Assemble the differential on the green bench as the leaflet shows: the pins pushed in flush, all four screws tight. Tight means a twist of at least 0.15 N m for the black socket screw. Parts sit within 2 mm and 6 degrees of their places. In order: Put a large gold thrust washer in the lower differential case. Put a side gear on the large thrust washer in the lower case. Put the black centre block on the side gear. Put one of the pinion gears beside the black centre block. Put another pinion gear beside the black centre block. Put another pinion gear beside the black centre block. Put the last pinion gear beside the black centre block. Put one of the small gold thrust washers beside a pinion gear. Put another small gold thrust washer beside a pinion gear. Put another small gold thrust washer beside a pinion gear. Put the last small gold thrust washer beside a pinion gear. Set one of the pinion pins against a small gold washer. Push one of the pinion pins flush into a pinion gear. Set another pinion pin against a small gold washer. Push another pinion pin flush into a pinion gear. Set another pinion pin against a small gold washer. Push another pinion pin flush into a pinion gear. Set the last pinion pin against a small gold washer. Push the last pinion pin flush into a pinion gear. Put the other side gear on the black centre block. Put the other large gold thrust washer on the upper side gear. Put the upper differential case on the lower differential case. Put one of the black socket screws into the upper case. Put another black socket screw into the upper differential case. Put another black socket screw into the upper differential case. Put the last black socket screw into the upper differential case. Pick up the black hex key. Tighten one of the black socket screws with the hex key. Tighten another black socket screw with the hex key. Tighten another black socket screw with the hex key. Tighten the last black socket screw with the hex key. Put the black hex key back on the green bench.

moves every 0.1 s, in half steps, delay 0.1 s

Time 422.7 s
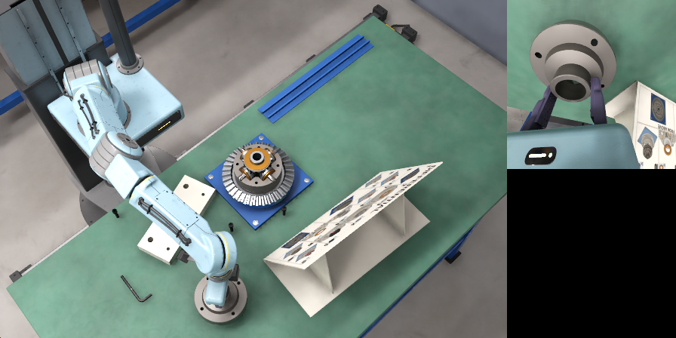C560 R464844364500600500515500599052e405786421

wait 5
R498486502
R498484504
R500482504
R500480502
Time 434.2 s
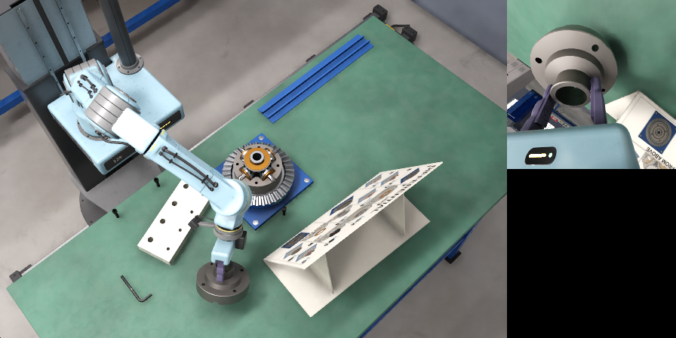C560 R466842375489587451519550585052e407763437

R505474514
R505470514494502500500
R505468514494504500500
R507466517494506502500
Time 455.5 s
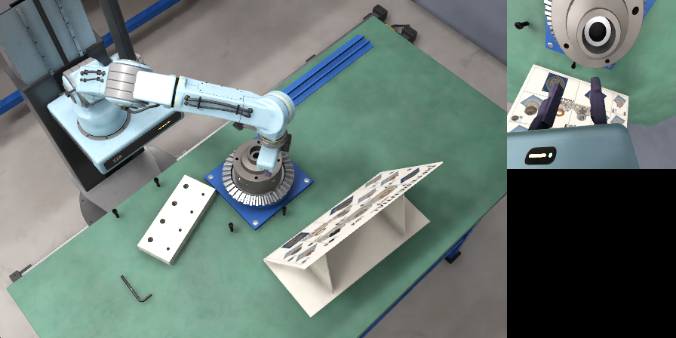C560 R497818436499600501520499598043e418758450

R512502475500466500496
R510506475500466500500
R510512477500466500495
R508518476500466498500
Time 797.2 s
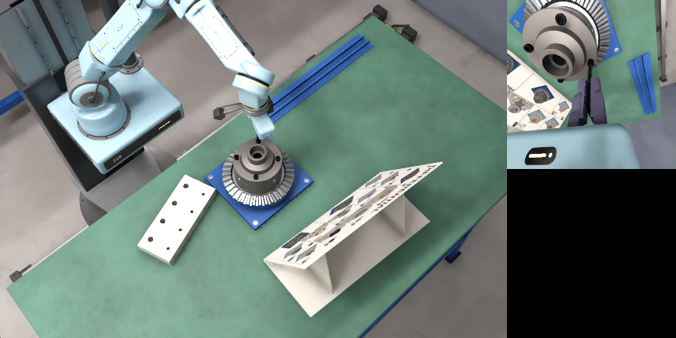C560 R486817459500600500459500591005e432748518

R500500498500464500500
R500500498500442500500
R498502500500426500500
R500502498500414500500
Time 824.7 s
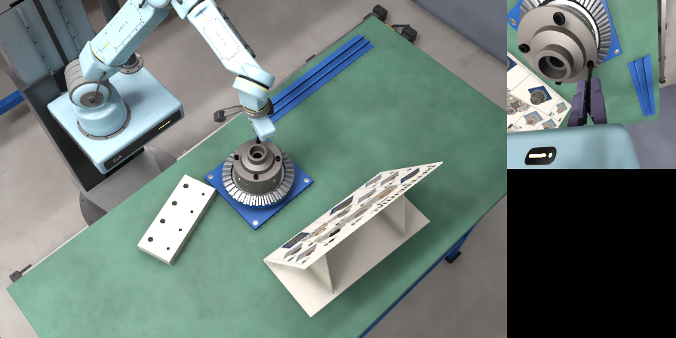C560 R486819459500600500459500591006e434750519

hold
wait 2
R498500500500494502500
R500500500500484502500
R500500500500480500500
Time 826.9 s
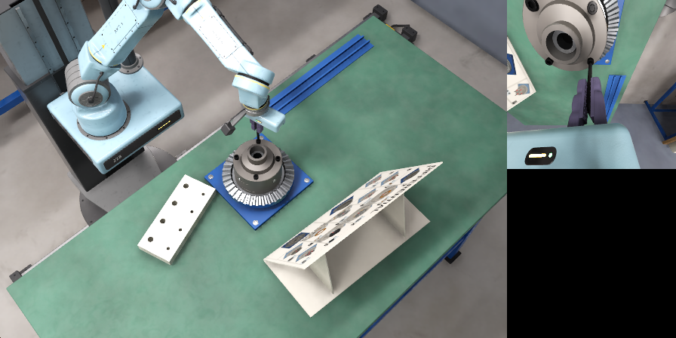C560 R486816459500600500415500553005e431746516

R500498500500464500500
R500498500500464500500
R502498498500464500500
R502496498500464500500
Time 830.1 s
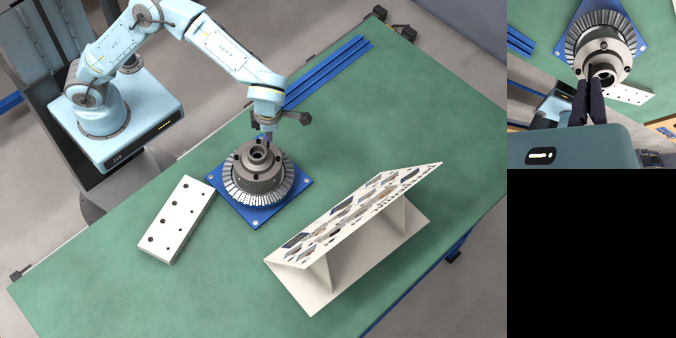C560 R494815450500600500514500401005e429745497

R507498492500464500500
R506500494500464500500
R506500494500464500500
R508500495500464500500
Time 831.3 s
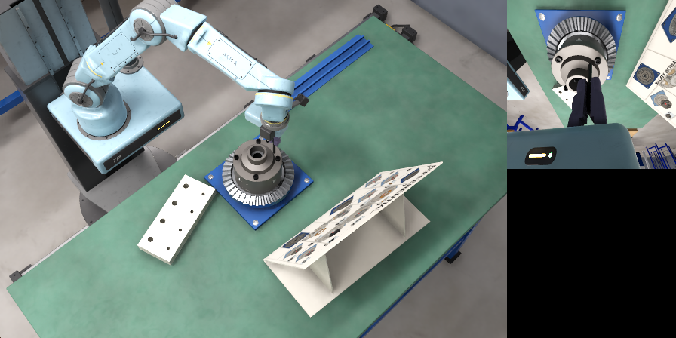C560 R498815447500600500585500448005e430747489

R504500496500464500500
R504500494500464500500
R504500496500464500500
R502500498500464500500
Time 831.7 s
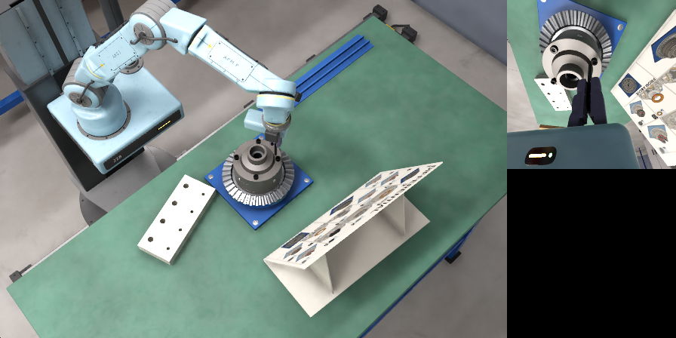C560 R499815446500600500596500474005e430748487

R502500498500464500500
R502500496500464500500
R504502498500464500500
R502502498500464500500
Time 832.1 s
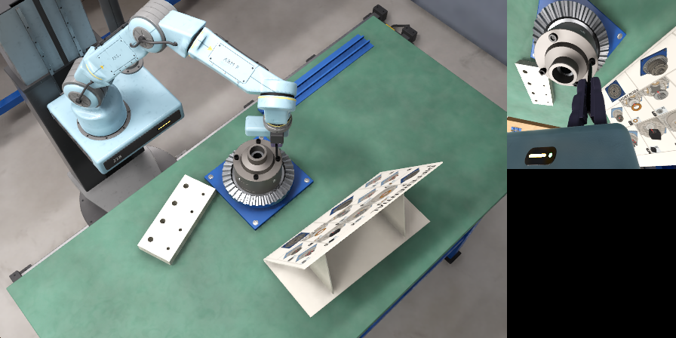C560 R499815445500600500600500498005e430748486

R502502498500464500500
R500504500500464500500
R500504500500462500500
R498502498500464500500
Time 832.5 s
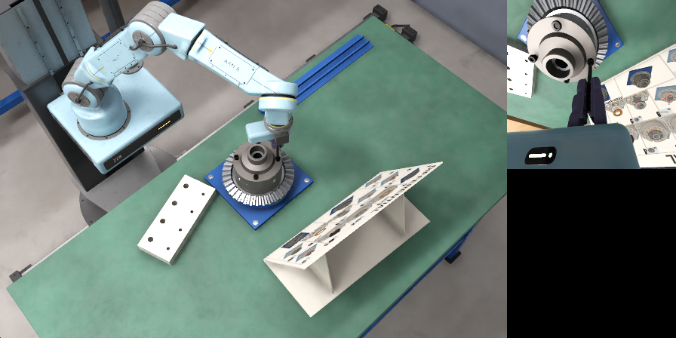C560 R500815445500600500597500526005e430748484

R500500500500464500500
R500500500500464500500e500500502
R500502500500464500500
R500502500500464500500e502500504
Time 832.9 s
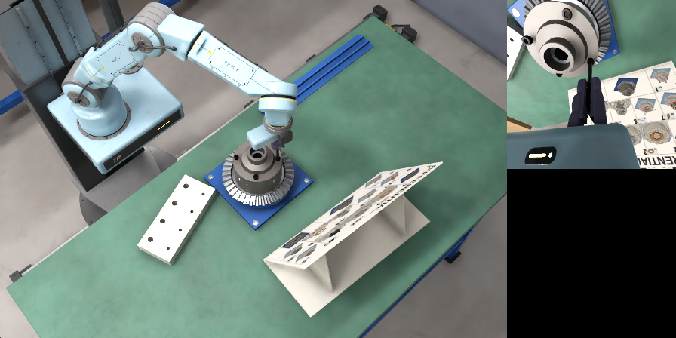C560 R500816445500600500586500552005e429748483

R498502500500464500500
R500502502500464500500
R500502500500464500500
R500500502498464500500
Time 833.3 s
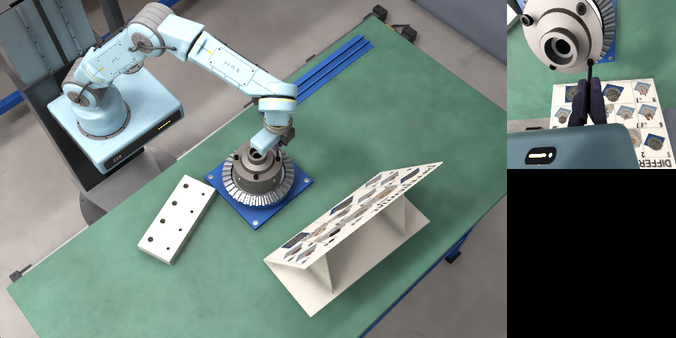C560 R499816445500600500565500576005e429748482

R500500500500464500500
R498500500500466500500
R500500498500480500500
hold
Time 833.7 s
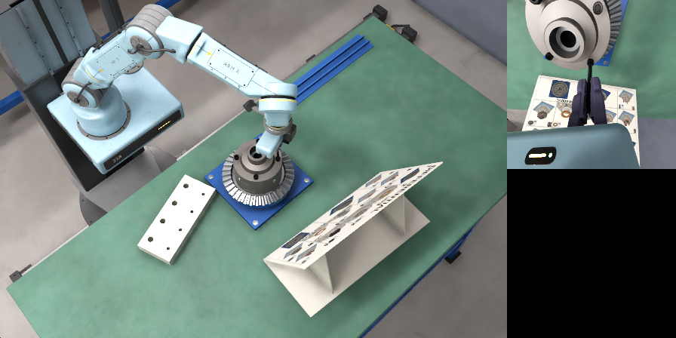C560 R499816445500600500546500589005e429748481

R500500500
hold
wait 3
R500502500
hold
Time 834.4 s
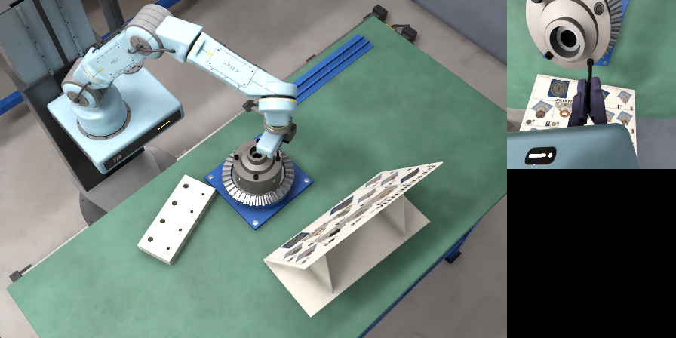C560 R499816445500600500546500589005e428748481

R500504500500498500500
R500504500
R500504500
R500504500
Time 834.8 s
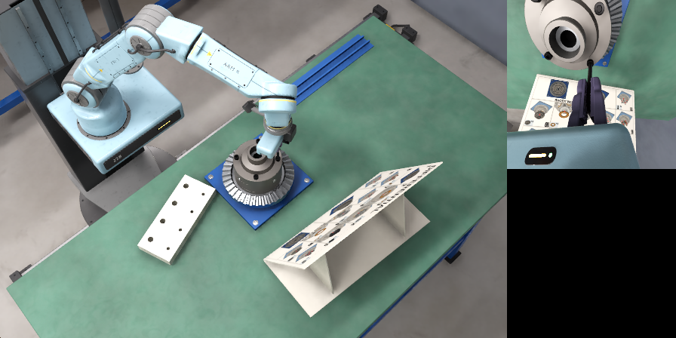C560 R499817445500600500545500589005e429748481

R500504500
R500506500
R500500500
hold
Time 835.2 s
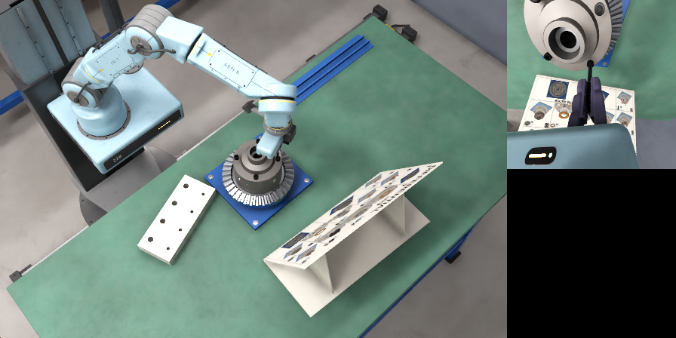C560 R499818445500600500545500589005e429748481

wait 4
R502500500
R502502500
R500504500500508498500
R502506500500524498500
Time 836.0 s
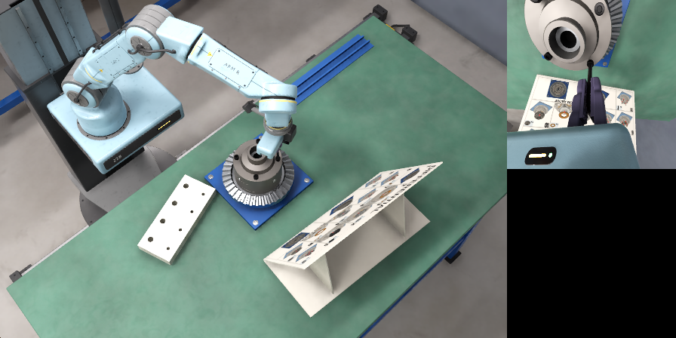C560 R499817445500600500546500589005e429748481

R502504500500538500500
R502504500500540500500
R502504500500540500500
R502504500500542500500
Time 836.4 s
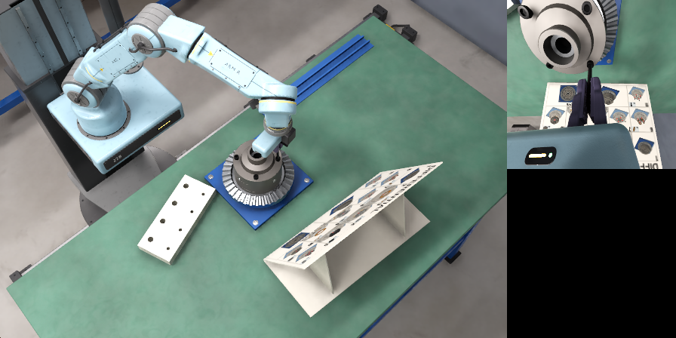C560 R499818445500600500568500573005e430748483

R502506500500540500500
R502504500500540500500
R502504500500540500500
R502504500500540500500
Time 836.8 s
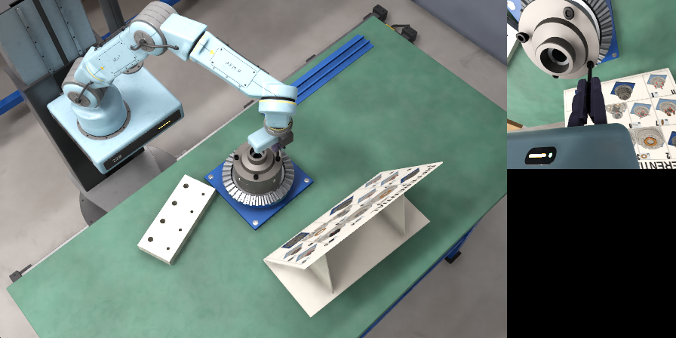C560 R500818445500600500588500548005e431749485

R502504500500542500500
R502504500500542500500
R502504500500540500500
R500504498502540498500
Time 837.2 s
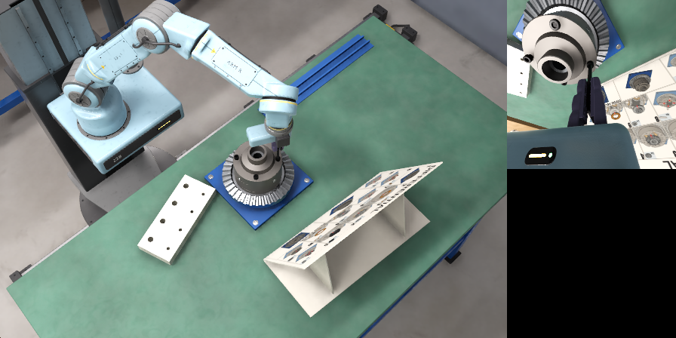C560 R500818445500600499598500519005e432750487

R500504498502544498500
R500504498500554500500
R502504498500562502500
R500504498500564500500
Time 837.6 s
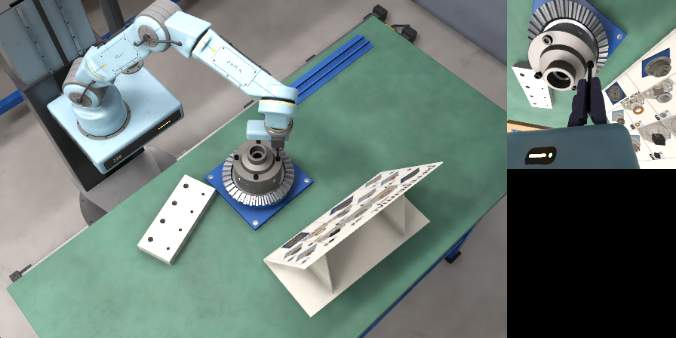C560 R500818445500600500598500481005e433750488

R500504498500566500500
R500504498500568500500
R500504498500566500500
R500504498500566500500
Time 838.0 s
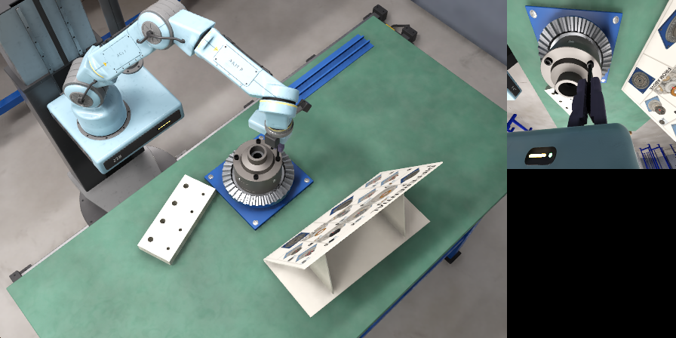C560 R500818444500600500576500436005e435751491

R500504498500568500500
R500504500500566500500
R498504500500566500500
R498504500500568500500
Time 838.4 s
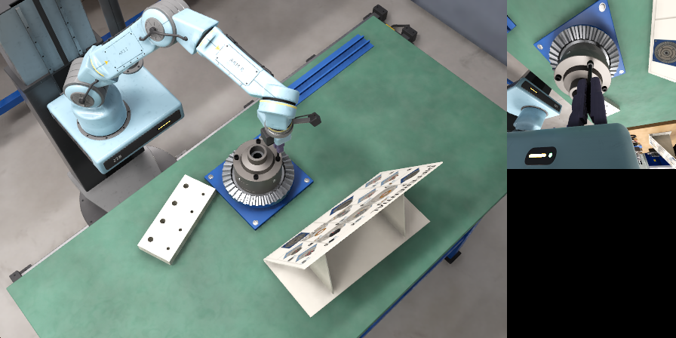C560 R500818444500600500535500406005e437752493

R498504500500566500500
R498504498502566500500
R498504500502566500500
R498504500500566500500
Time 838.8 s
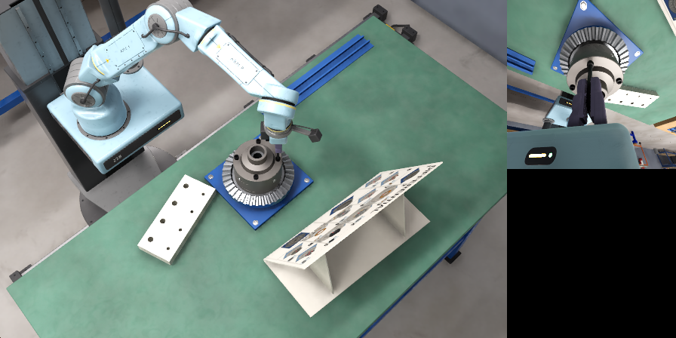C560 R500818444500600500484500401005e438753495

R500504500500566502500
R500504502500566502500
R498504502500568500500
R498504502500568500500
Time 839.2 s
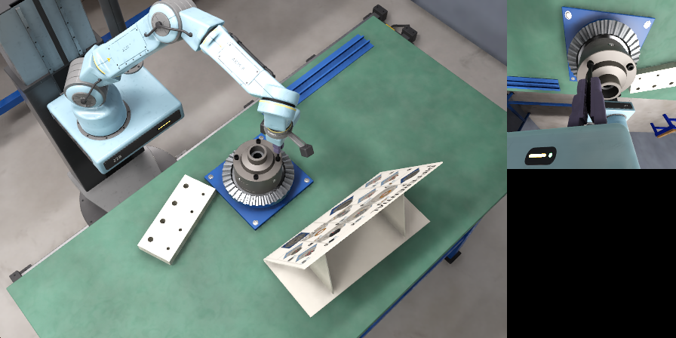C560 R500818444499600500444500417005e439754497

R498504500502566500500
R498504502500566500500
R500504502500566500500
R500504502500566500500
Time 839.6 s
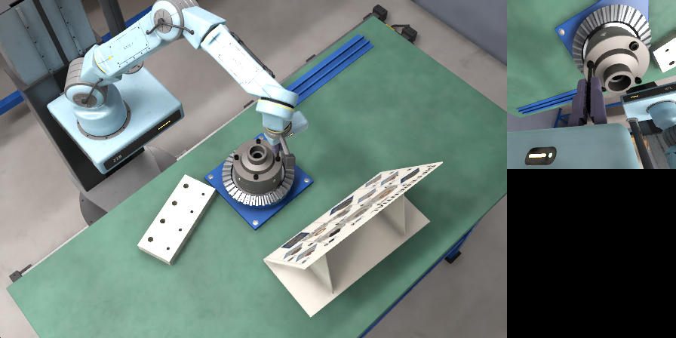C560 R499818444500600500410500456005e440755499

R500504502500566500500
R500506502500566500500
R500504504500568500500
R500504504500568500500
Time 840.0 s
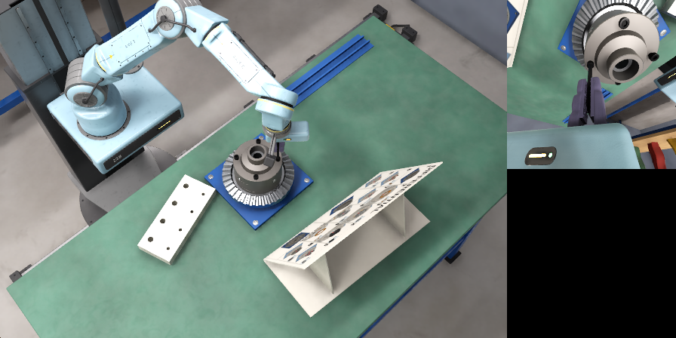C560 R499818444500600500401500512005e442757502

R500504504500566500500
R500504502502566500500
R502506502502566500500
R502504502500566500500
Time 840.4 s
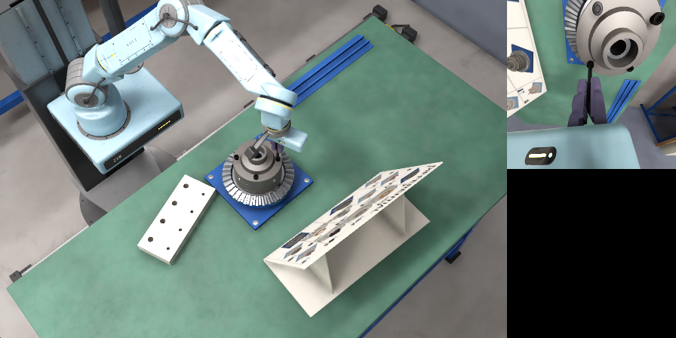C560 R499818444501600500420500559005e443758503

R502504502500558500500
R502504502500542500500
R502504502500530500500
R502504502500530500500
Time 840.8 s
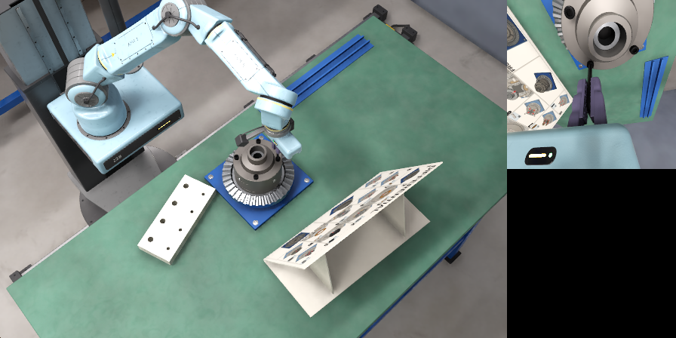C560 R499818445500600500448500585005e444759505

R502504500502526500500
R502504500502514500500
hold
hold
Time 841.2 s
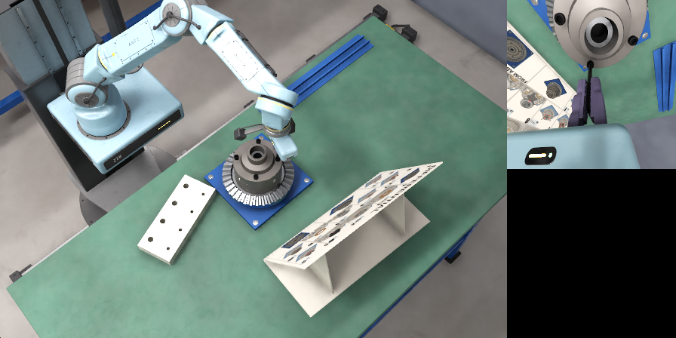C560 R499818445500600500461500592005e444759505

R502498500
R502496500
R502492502
R502490502
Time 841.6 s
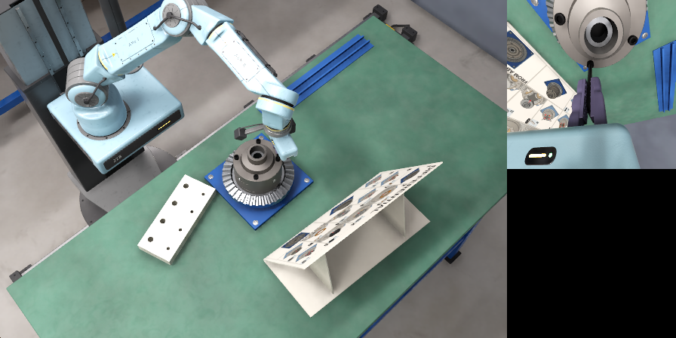C560 R499818445500600500461500592005e444759504

hold
R500498500500498500500
R498500498500486500500
R500500498500470500500
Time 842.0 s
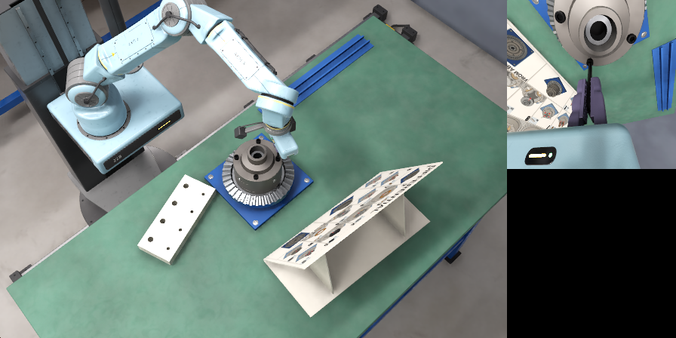C560 R499817445500600500457500590005e444759504

R500500498500448500500
R500500498500430500500
R498498498500416500500
R500498498500408500500
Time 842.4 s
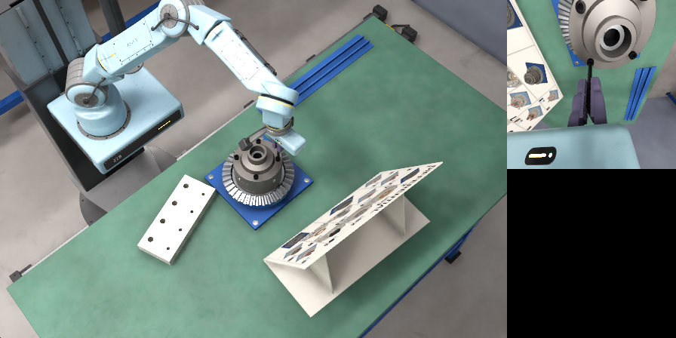C560 R499817444500600500419500558005e443758503

R500500498500402500500
R498500496500404498500
R498500496500404498500
R500500498500404500500
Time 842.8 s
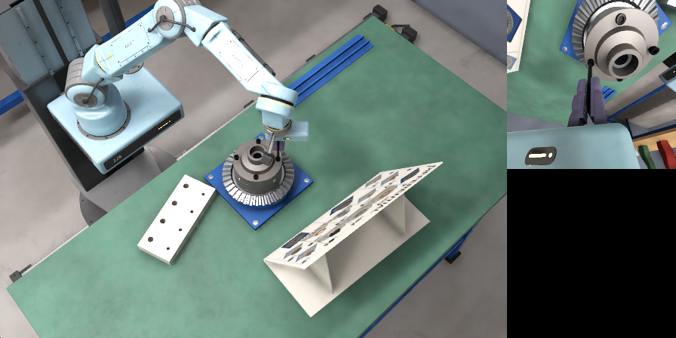C560 R499817444500600500401500487005e441755500

R502500500500404500500
R502500500500404500500
R502500500500404500500
R502500500500402500500
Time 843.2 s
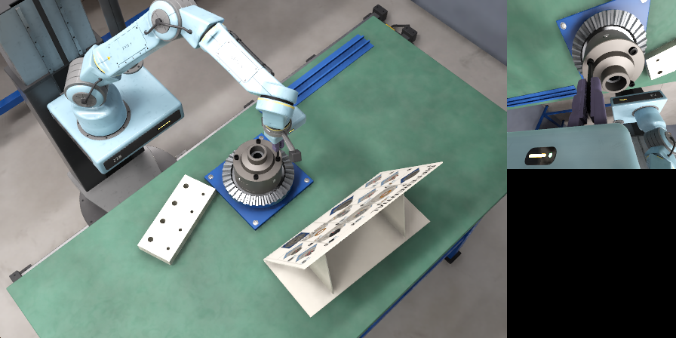C560 R499817444500600500428500430005e439754498

R502500500500402500500
R502500502500404500500
R502500500500404500500
R502498502500404500500
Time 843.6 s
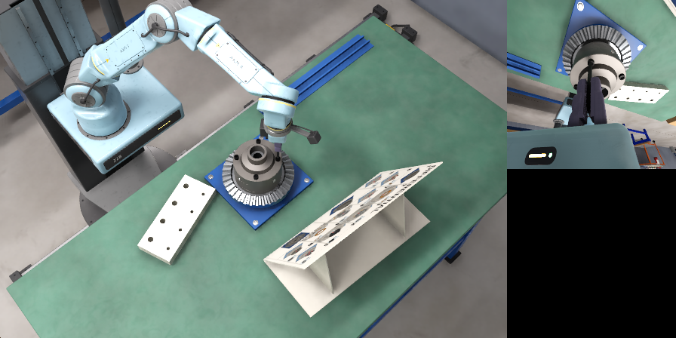C560 R500817444500600500495500400005e437753495

R502498502500402502500
R502500504500404502500
R500500502500406500500
R500500502500404500500
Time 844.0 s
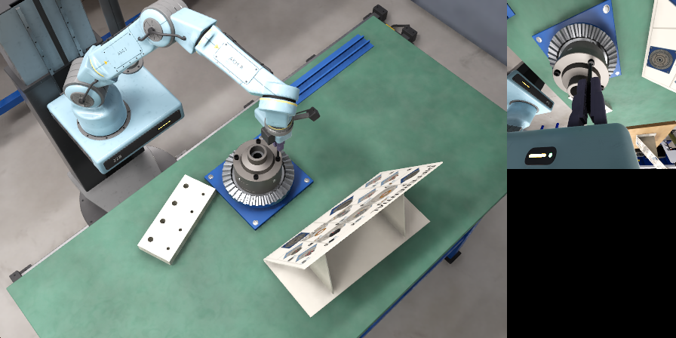C560 R500817445500600500571500429005e434751491

R500500500500402500500
R500502502500402500500
R498500502500404500500
R500498502500404500500
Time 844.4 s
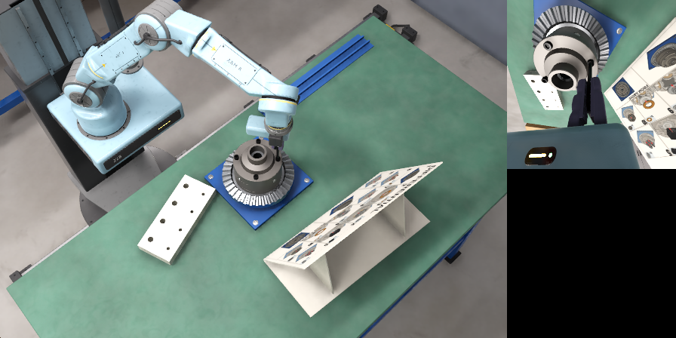C560 R500817445500600500600500496005e432749487

R500500500500404500500
R498500500500404500500
R498500500500412500500
R500500500500422500500
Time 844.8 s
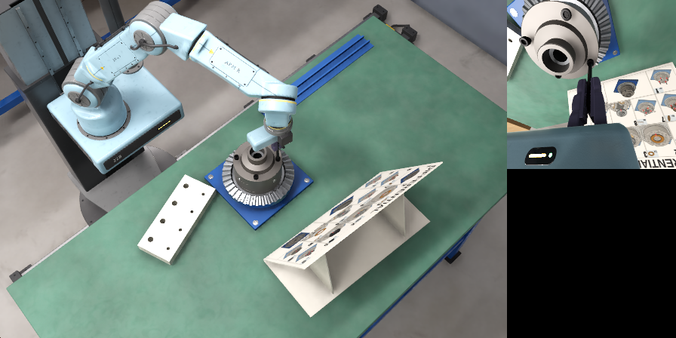C560 R500817445500600500583500556005e430749484

R500500500500440500500
R498500502498460500500
R498500502498480500500
hold
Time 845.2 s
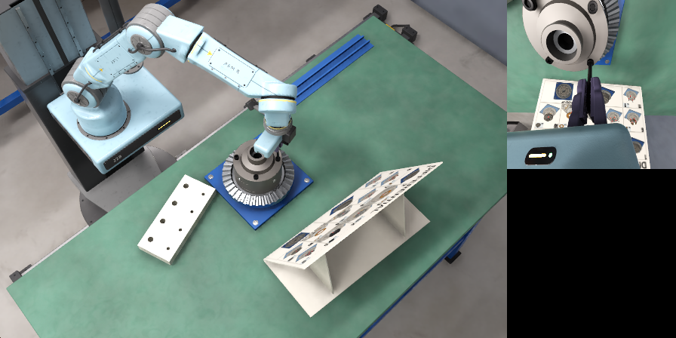C560 R499817445500600500554500584005e429748482

hold
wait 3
R500502500
R500504500
R500504500
